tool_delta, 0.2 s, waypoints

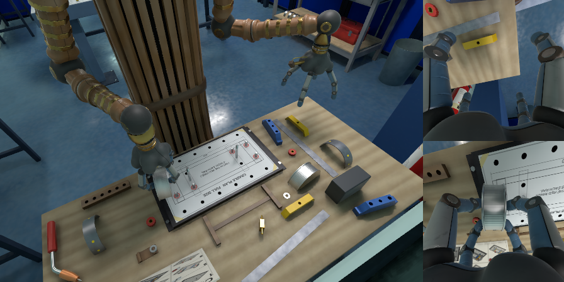R -230 692 451, -1 100 0, 88 1 -47, 63, tips 0 -43 177, 41 5 177, 5 39 177, -39 -5 176. L 391 639 849, 0 100 0, -85 0 52, 195, tips 0 110 179, 110 0 179, 0 -110 179, -110 0 179. Base. Camera 813, -5 75 66, 100 6 0

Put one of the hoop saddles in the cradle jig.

R517516498500501483484t501521491i474478487m479473486r526522486 L500500500i500500500 B500500500
